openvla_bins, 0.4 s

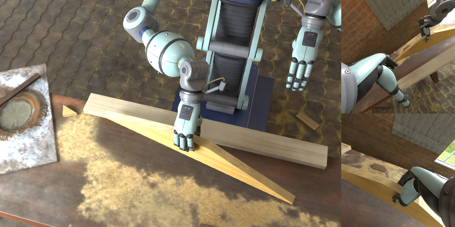R 70 85 1178, 18 62 76, -43 75 -51, 20, tips 15 29 124, 20 64 125, 4 63 125, -13 63 121. L 353 -123 1160, 0 55 83, 26 -80 53, 96, tips 15 12 123, 21 -106 124, 4 -106 125, -13 -107 122. Camera 1163, 0 -56 -83

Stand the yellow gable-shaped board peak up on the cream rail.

138 100 145 128 118 116 12 128 128 128 128 128 128 128 128 128 128 128 128 128 128 128 128 128 128 255 128 128 128 128 128 128 128 128 128 128 128 128
